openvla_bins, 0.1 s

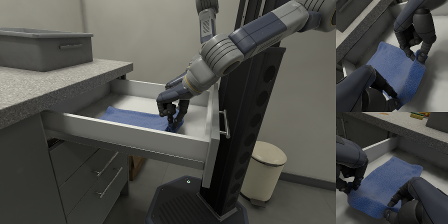R 27 -11 631, -5 100 -1, -100 -5 -5, 0, tips 16 39 123, 16 58 124, 7 45 63, -10 43 56, -22 42 51. L 14 32 535, -7 91 41, 82 29 -49, 0, tips 15 -37 125, 16 -54 126, 6 -45 63, -10 -43 56, -22 -41 51. Camera 1067, 7 -91 -41

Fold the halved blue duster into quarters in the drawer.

129 118 124 128 128 128 0 128 128 128 128 128 128 128 128 128 128 128 128 128 128 128 129 119 124 128 128 128 0 128 128 128 128 128 128 128 128 128 128 128 128 128 128 128
